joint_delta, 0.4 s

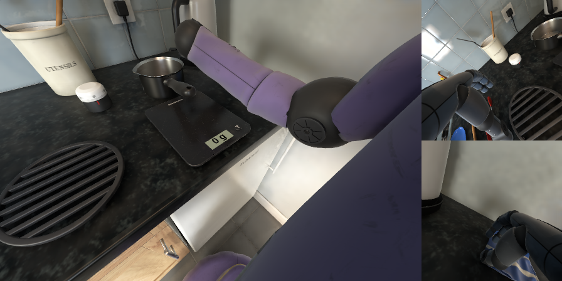R joints 35 3 -4 71 -55 -98 95, 545 -417 30, 16 -38 -91, -18 -92 35, 26, tips 17 19 105, 26 61 106, 7 61 106. L joints 100 34 -101 122 -126 82 -87, 456 104 183, 0 0 -100, -100 0 0, 83, tips 17 11 104, 26 -92 107, 7 -92 107. Torso joints 431. Head -40 48. Camera 205 -51 248, 51 -43 -74, -64 -77 0

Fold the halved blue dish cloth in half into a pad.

R496501501501500503503496t500504500i500497500m500500500
